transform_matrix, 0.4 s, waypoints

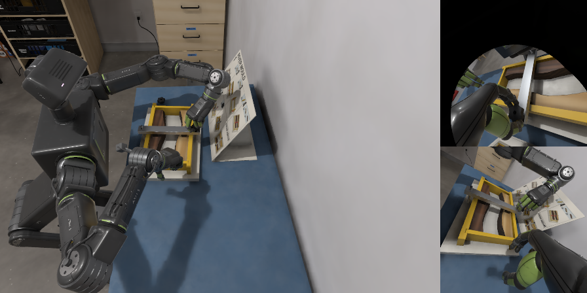R 320 -180 125, 0 0 -100, 65 76 0, 49, tips 15 15 125, 24 79 125, 7 79 125, -10 40 66, -21 39 59. L 461 28 111, 0 -1 -100, 90 44 0, 29, tips 16 -25 124, 24 -69 126, 6 -69 125, -10 -43 56, -22 -42 51. Base. Camera 334 -766 946, 18 61 -77, 97 -24 4
right matrix: -0.757 0.654 -0.002 0.320 0.654 0.757 0.001 -0.180 0.002 -0.001 -1.000 0.125; gripper: 0.049; thumb: 0.015 0.015 0.125; index: 0.024 0.079 0.125; middle: 0.007 0.079 0.125; ring: -0.010 0.040 0.066; little: -0.021 0.039 0.059
left matrix: -0.443 0.897 0.003 0.461 0.897 0.443 -0.011 0.028 -0.011 -0.002 -1.000 0.111; gripper: 0.029; thumb: 0.016 -0.025 0.124; index: 0.024 -0.069 0.126; middle: 0.006 -0.069 0.125; ring: -0.010 -0.043 0.056; little: -0.022 -0.042 0.051
base: 0.000 0.000 0.000

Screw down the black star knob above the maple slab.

right matrix: -0.760 0.649 0.001 0.320 0.649 0.760 -0.004 -0.180 -0.003 -0.002 -1.000 0.125; thumb: 0.016 0.014 0.124; index: 0.023 0.079 0.125; middle: 0.007 0.078 0.125; little: -0.022 0.039 0.059
left matrix: -0.436 0.900 -0.002 0.461 0.900 0.436 -0.001 0.030 0.000 -0.002 -1.000 0.111; gripper: 0.031; thumb: 0.015 -0.023 0.124; index: 0.024 -0.071 0.126; middle: 0.007 -0.072 0.125; little: -0.021 -0.041 0.051
